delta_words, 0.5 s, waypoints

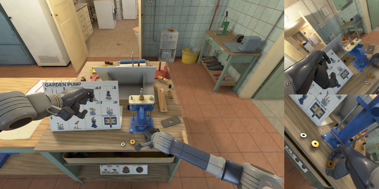R 41 701 355, 0 100 0, -29 0 96, 31, tips 15 23 124, 23 68 125, 6 68 125, -10 40 66, -21 39 59. L -206 388 342, 18 95 25, -26 29 -92, 20, tips 17 -23 106, 17 -72 108, 6 -43 74, -10 -40 66, -21 -39 60. Base. Head 0 43. Camera 718, 0 68 73, 100 0 0

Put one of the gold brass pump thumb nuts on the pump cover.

R close 22t500506500i500492500m500493500r500500500l500500500 L right 0 open 1t500501500i500500500m500500500r500500500l500500500 B500500500
